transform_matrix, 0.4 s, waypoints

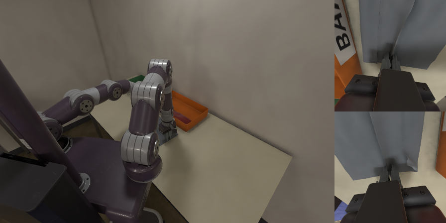R 427 -187 14, 0 0 -100, 76 -65 0, 10. L 583 -13 14, 0 0 -100, -76 65 0, 9. Base. Camera -231 -354 760, 76 19 -62, 22 -97 -3
right matrix: 0.650 0.760 -0.001 0.427 0.760 -0.650 -0.001 -0.187 -0.001 0.000 -1.000 0.014; gripper: 0.010
left matrix: -0.647 -0.762 0.001 0.583 -0.762 0.647 -0.002 -0.013 0.001 -0.002 -1.000 0.014; gripper: 0.009
base: 0.000 0.000 0.000

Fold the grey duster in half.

right matrix: 0.650 0.760 -0.002 0.427 0.760 -0.650 0.000 -0.187 -0.001 -0.001 -1.000 0.012; gripper: 0.004
left matrix: -0.647 -0.762 -0.001 0.583 -0.762 0.647 -0.004 -0.013 0.004 -0.002 -1.000 0.013
